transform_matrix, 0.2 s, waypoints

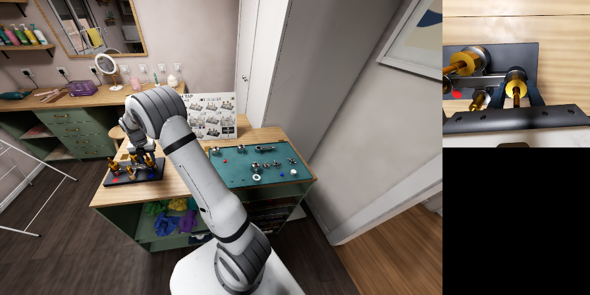R 632 158 86, -1 0 -100, -32 -95 0, 39. Base. Head -31 43. Camera -5 107 657, 63 -38 -68, -51 -86 0
matrix: 0.946 -0.324 -0.007 0.632 -0.324 -0.946 0.003 0.158 -0.008 0.000 -1.000 0.086; gripper: 0.039
base: 0.000 0.000 0.000
head: -0.539 0.745

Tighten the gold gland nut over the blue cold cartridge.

matrix: 0.940 -0.342 -0.011 0.632 -0.342 -0.940 -0.004 0.158 -0.009 0.007 -1.000 0.086; gripper: 0.030
head: -0.537 0.745
